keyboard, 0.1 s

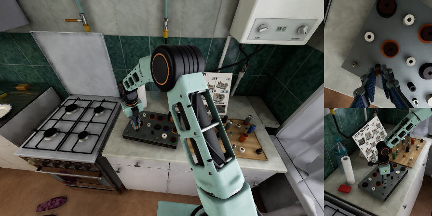R -154 613 492, -1 100 1, 84 0 54, 14. Base. Camera 711, 0 69 72, 100 0 0

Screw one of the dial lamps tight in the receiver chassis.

> e12 x6
